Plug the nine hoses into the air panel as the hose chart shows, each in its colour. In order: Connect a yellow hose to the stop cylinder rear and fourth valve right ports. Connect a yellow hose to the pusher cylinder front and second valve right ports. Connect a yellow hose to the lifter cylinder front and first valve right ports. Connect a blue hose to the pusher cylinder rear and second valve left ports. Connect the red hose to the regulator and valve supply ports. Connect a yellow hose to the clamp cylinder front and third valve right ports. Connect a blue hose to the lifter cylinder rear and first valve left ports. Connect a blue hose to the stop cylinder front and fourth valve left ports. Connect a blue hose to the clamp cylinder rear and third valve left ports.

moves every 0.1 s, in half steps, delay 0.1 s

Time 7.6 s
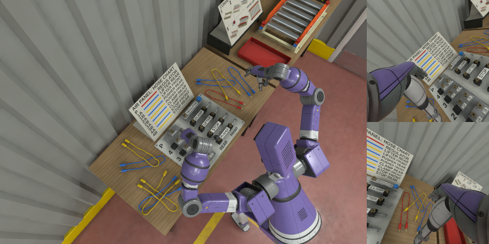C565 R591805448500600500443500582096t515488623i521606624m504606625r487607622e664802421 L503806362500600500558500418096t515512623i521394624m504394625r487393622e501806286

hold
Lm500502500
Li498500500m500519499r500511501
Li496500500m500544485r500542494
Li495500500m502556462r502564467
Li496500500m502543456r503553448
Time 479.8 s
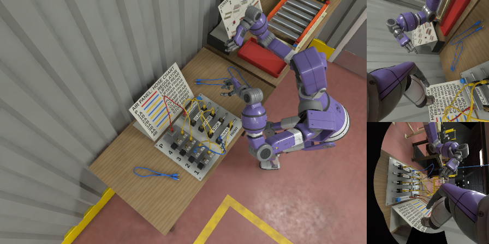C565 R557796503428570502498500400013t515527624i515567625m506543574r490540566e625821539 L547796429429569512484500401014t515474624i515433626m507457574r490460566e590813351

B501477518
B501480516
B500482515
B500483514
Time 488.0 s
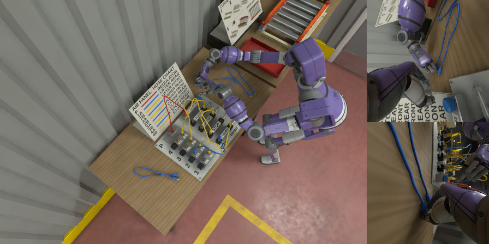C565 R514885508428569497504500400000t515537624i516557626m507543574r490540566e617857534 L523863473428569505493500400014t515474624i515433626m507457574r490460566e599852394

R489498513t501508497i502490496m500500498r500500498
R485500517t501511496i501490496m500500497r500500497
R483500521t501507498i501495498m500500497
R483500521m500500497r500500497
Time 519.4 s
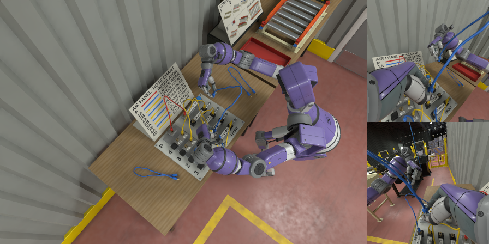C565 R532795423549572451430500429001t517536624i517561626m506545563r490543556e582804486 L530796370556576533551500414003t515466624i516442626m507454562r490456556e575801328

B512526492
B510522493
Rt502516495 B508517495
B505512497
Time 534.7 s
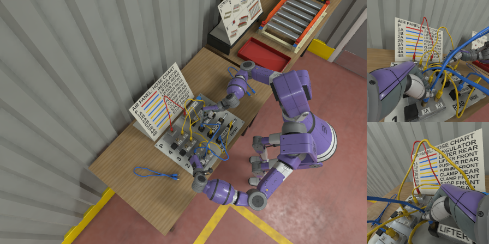C565 R522860413461563433414500550000t515538626i516554626m506544572r490540564e597845498 L522860359553568551570500428000t515461626i516446626m506456571r490460563e583837295

Rm500500497r500500497 Lm500500497
R498504499m500500497 Lm500500497r500500497
Rm500500497r500500497 L500504500m500500497
R500506500m500500497 Lm500500497r500499497
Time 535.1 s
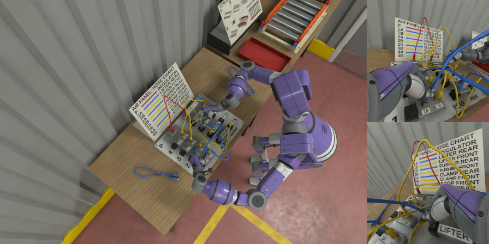C565 R522860413461563433414500550000t515539626i516554626m506544568r490540561e597845498 L522860359553568551570500428000t515461626i517446626m506456567r490460559e583837295

R500510500m500500497r500501497 L498510499m500500497
R500516500m500500497 L498514499r500499498
R499520502t503533485r500501498e504502502 L498518499m500499498r500499499
R498524504m500501498r500501498e504502504 L496522498r500499499
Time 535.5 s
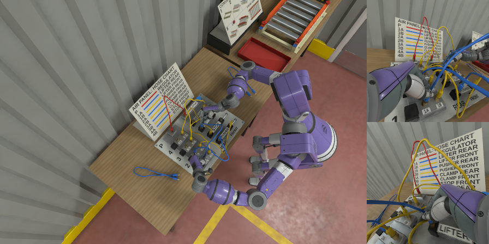C565 R522861413461562432413500550000t515539626i516554626m507544564r490541558e597846498 L522861359553567552570500428000t516461626i517446626m506456564r490459557e583838295

R498528504i506468484 L495526497r500499499
R500532504r500501499 L495530497r500499499
R498536504 L496532498
R496538503r500501500 L498536499
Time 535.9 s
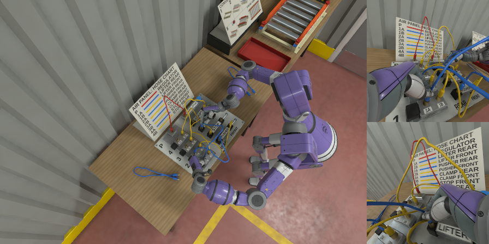C565 R522862413460562432413499550000t516538626i517554626m506545563r490542556e598846499 L522863358553567552570501428000t516460625i517448626m506455563r490457556e582838296

L498530499
R497530501
Lt502469485
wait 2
R496528500t502529487i505472486r500500501 L500526500t501473487i504527486m500500501r500500501
R496524500t500513494i501488495m500499505r500498504 L500524500t500488494i501511494m500501505r500501504
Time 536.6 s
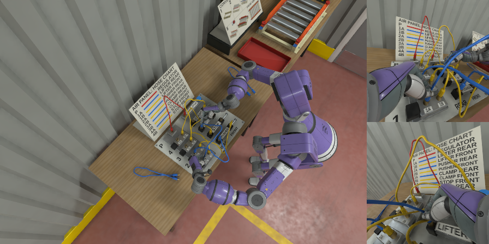C565 R522863414460561432413499550000t516538626i517554626m506545563r490543556e599847499 L522863359553567552570501428000t517460625i517448626m506455563r490457556e582839296

R497520501502500496500t499495498i498509500m500500506r500497507 L498520499t499506499i499491500m500502508r500501507
R498516499t499488499i498513499m500498508r500499506 L498514499t499513500i498485500m500500506r500500507
R500510500499502497500t499487500i499514499r500499506 L498508499498500499500t498515500i498485499m500499504r500501506
R501502503t498487500i498515499m500499504r500500504 L498498499t496514500i498486499m500499503r500501504
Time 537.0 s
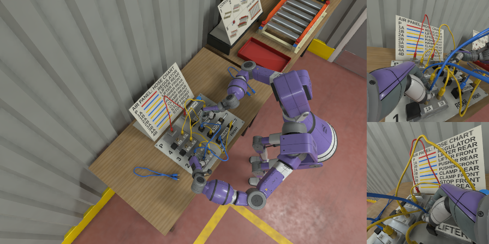C565 R522864413460562432413499550003t516533624i516559625m507543570r490541562e599847499 L522864358553567551570500428005t518467624i516439625m506456570r490458563e582839296

R505488507t499491500r500499503 L496482496t498506500i499495500r500502503
R512478512499500502500t499493500i499501500m500500502 L492476489t499500500i500500501
R518470522i500497501m500501502 L483470480t500497500i500503501m500500501
R524462528e520470532 L477462471
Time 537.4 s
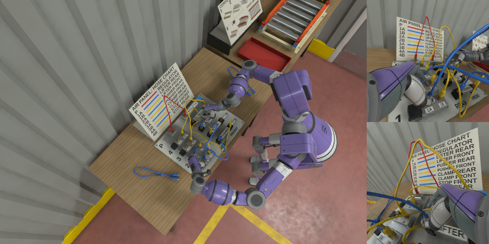C565 R524861416460561432414500550017t514524624i515570625m507543573r490540566e600846500 L520861357553567551570500428017t514475624i515431625m506456573r490460566e581838296

R533448528t500498501e519462534 L479446461m500501501
R543434526e518458531 L487434454m500501501
R548422519t501503500e514454527 L494420448
R551410514500498500500t501504500e511448523 L500410446
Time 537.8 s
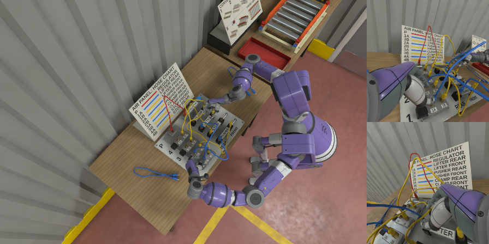C565 R531849421459561432414500551018t514522625i515567625m507544574r490540566e604839507 L516849348553567552570500428014t515473624i515433626m506457574r490460566e578833298

R546404511500496500500t501504500e506444519 L504404455496496504500
R537404511501494498500e504442515 L505404467491490509500
R523400512503490499500e500442509 L506400483485486513500
R510398512503488499500t500501500e499442506 L504396497481482515500
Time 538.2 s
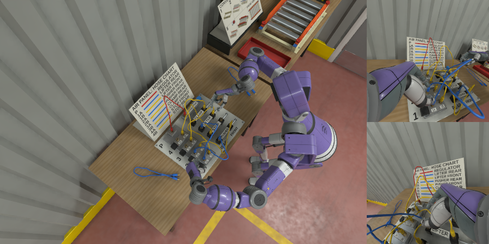C565 R540829424462561431412500548014t515526624i515567625m507544574r490540566e606828511 L517829340548572551573500432013t515473624i515433626m506457574r490460566e578824295

R502396514503488499500e496446503 L503394508478478518500
R499398515504486497500e496448500 L504396511476478517500
R499410515504486497500 L503408513476478517500
R500424518503486499500 L501422516474478516500
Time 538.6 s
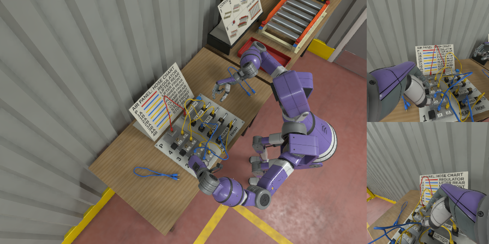C565 R541808427469563429408500540013t515527624i515567625m507544574r490540566e605816512 L517807341531584544583499444013t515473624i515433626m506457574r490460566e579813294

R500450522503486499500 L502450519472476515500
R500470527503486499500 L502470523473476514500
R499488529502486501500 L501486525473478514500
R498496530503486499500 L501492525471478513500e499476506
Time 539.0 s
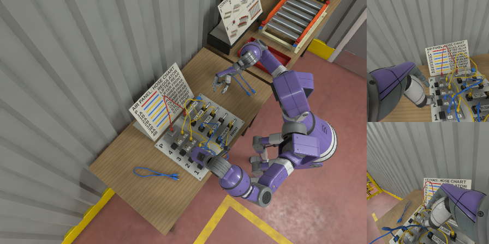C565 R542798431477565428405499530013t515527624i515567625m507544574r490540566e606812512 L517798344514594530591499459013t515473624i515433626m506457574r490460566e579805295

R500498531503486499500 L501498525471478510500e498476508
R501498530503488499500 L501498525471478508500
R501498530503488499500 L500498527471478508500
R500500531503486499500 L499498529470478507500
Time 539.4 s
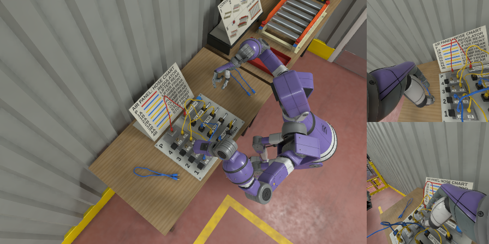C565 R542798438484566427402500521013t515527624i515567625m507544574r490540566e610813515 L516797349504599511597499475013t515473624i515433626m506457574r490460566e578800298

R500498531503486499500 L499498529469478505500
R500498531503486499500 L497498528470478503500e483462539
R501498530503486499500 L498498526470478503500e487454540
R501498530503486499500 L498498526470478503500e489450544
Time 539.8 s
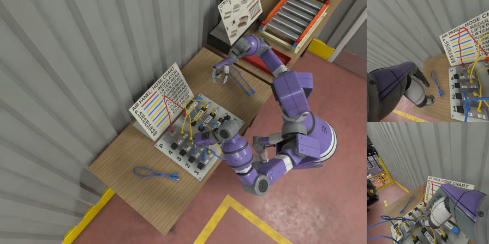C565 R543797444492568427401500510013t515527624i515567625m507544574r490540566e613814516 L516797354500599489600499491013t515473624i515433626m506457574r490460566e574794305

R501498530504488502500 L497500528469478500500e489452550
R500500531504488502500 L496500527467478499500e484458559
R500498531503486499500 L496500527468478497500e484462564
R499498529503486499500 L496500527470478497500e492454565
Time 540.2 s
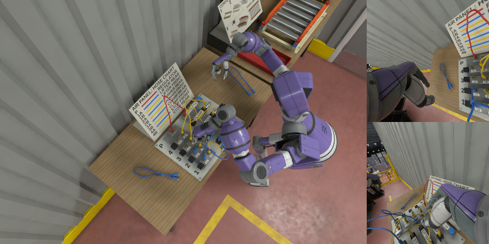C565 R543797451499570428400499501013t515527624i515567625m507544574r490540566e614815517 L515796358504594466600499508013t515473624i515433626m506457574r490460566e571784315

R499498529504486500500 L496500527470478497500e503442571
R501498530504486500500 L496500527470478494500e508442578
R501498530503486499500 L497502525470478492500e509448585
R501498530502488501500 L495500524470478492500e509458591
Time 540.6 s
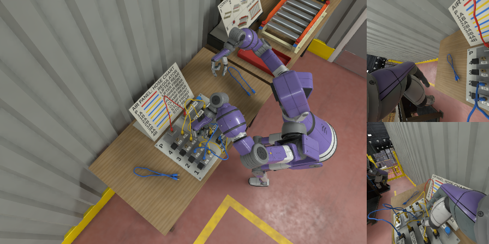C565 R544796457507571430401499490013t515527624i515567625m507544574r490540566e614815516 L515796363515584448597499525013t515473624i515433626m506457574r490460566e571773330

R500498527502488501500 L494500521472480493500e508470589
R501498525503488499500 L497500521477482493500e508482584
R500498518502492501500 L497500516482486496500e506490565
R501500512502496501500 L497500510488492496500e503496544
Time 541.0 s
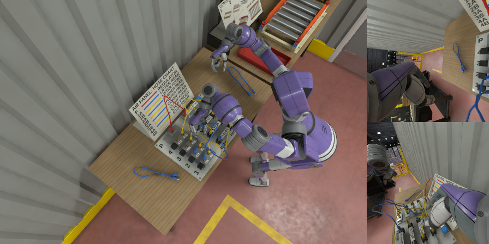C565 R544796463513572432402500481013t515527624i515567625m507544574r490540566e612815516 L515796367528572436592499539013t515473624i515433626m506457574r490460566e573766349

R500500504502498501500 L500500504495496497500e501500521
Le501500507
hold
hold
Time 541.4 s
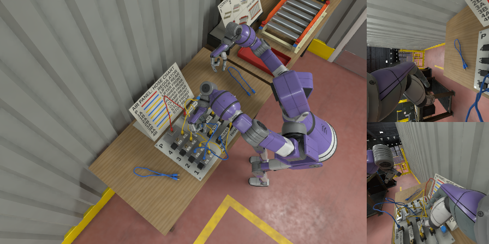C565 R544796464513573433402499480013t515527624i515567625m507544574r490540566e612815516 L515796368530569435591500542013t515473624i515433626m506457574r490460566e573766355

hold
B499498500
B498496500
R501500503 B496494501
B494491501
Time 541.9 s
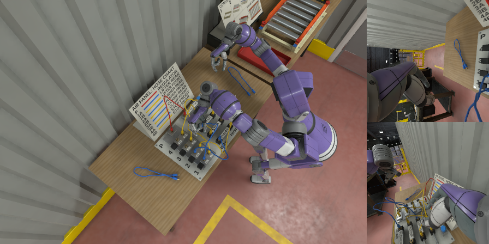C565 R545796464513573433402499480013t515527624i515567625m507544574r490540566e613815516 L515796369530569435591500542013t515473624i515433626m506457574r490460566e574766356

L500500500 B493488502
B492485502
B490483502
B488480502
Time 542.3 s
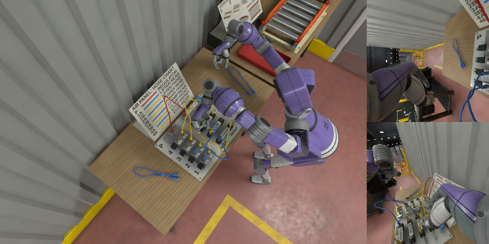C565 R548796469514573433402499480013t515527624i515567625m507544574r490540566e616815520 L519796373531569435591500542013t515473624i515433626m506457574r490460566e577766359

B487478502
B486476503
B484474503
B483472503
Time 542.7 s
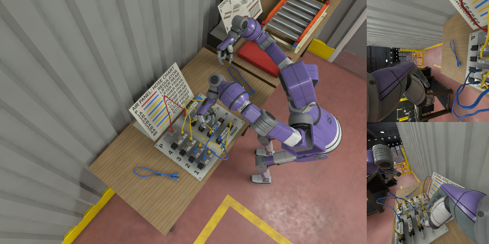C565 R555796477514573433402499479013t515527624i515567625m507544574r490540566e621815528 L526796380531569435590500543013t515473624i515433626m506457574r490460566e584766367

B482470503
B481467504
B480466504
B479465504
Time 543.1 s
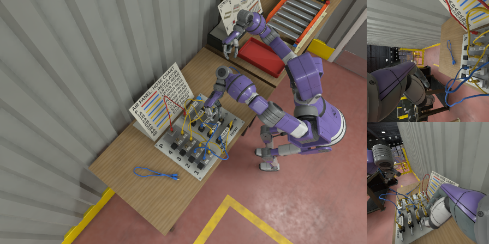C565 R563796487515573433403499478013t515527624i515567625m507544574r490540566e629815539 L536796391532569435590500544013t515473624i515433626m506457574r490460566e594766378

B478464504
B478463504
B478462505
B477460505
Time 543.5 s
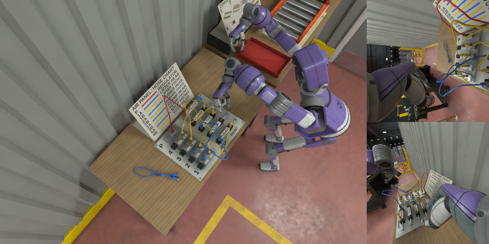C565 R574796500515573433403499477013t515527624i515567625m507544574r490540566e639815553 L548796403533569436589500545013t515473624i515433626m506457574r490460566e605766391

B476459505
B476459504
B475458505
B475458505
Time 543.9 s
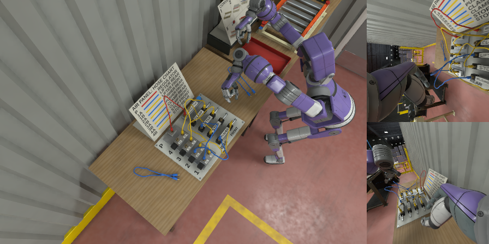C565 R585796515516573434403499475013t515527624i515567625m507544574r490540566e649815568 L560796417533569436589500546013t515473624i515433626m506457574r490460566e617766405

B475458505
B476458504
B476459504
B476461505
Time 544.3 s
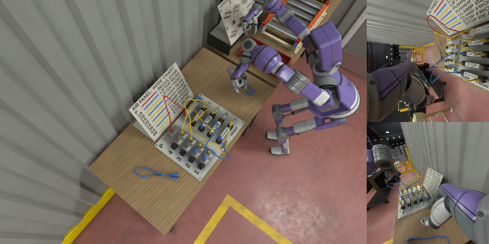C565 R596796530517573434403499474013t515527624i515567625m507544574r490540566e659815584 L572796432534569437588500547013t515473624i515433626m506457574r490460566e630766421

B477461505
B478462505
B478462504
B479464504
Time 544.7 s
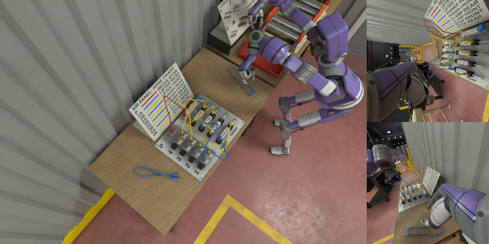C565 R606796543518573434404499473013t515527624i515567625m507544574r490540566e669815599 L584796446535569437587500549013t515473624i515433626m506457574r490460566e642766436

B479466504
B480467504
B482469503
B483471503
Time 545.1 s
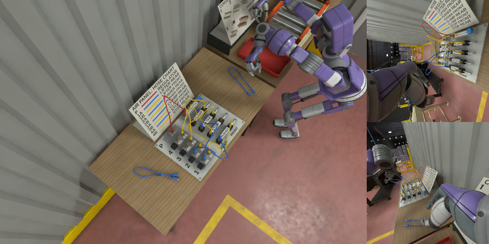C565 R615796556519573434404499471013t515527624i515567625m507544574r490540566e678815612 L594796458536569438587500550013t515473624i515433626m506457574r490460566e653766449

R498500499 B484473503
B484474503
B486476503
B488479503
